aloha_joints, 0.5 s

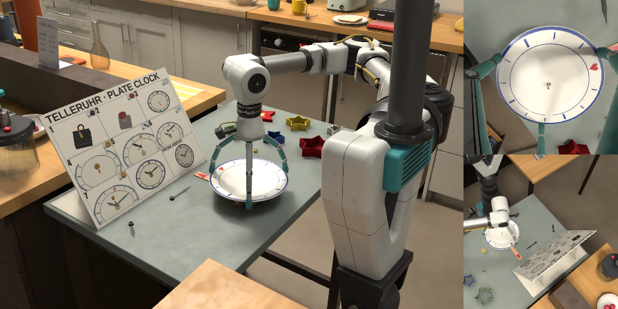R joints 94 48 -88 117 -89 91 -62, 421 -122 43, -2 2 -100, 65 -76 -3, 175, tips 0 -89 200, 98 58 187, -99 60 186. Torso joints 292. Camera -254 684 728, 59 -64 -49, -74 -67 -1
[1.636, 0.840, -1.535, 2.042, -1.553, 1.586, -1.080, 1.00, 0.000, -0.089, 0.200, 0.098, 0.058, 0.187, -0.099, 0.060, 0.186, 0.292]

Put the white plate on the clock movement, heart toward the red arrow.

[1.618, 0.841, -1.543, 2.047, -1.579, 1.570, -1.076, 1.00, -0.001, -0.058, 0.205, 0.055, 0.037, 0.200, -0.056, 0.037, 0.200, 0.292]
